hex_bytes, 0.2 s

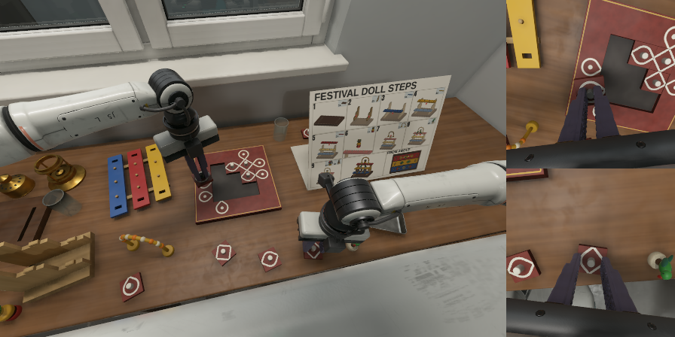R 159 553 145, 0 100 0, 100 0 -4, 32. L -145 475 320, 0 100 -1, 84 0 54, 11. Base. Head -11 54. Camera 583, 0 81 58, 100 0 0

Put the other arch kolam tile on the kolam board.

7FA803838800800800BFA90C95685A8027FE9C3E17800800800800800
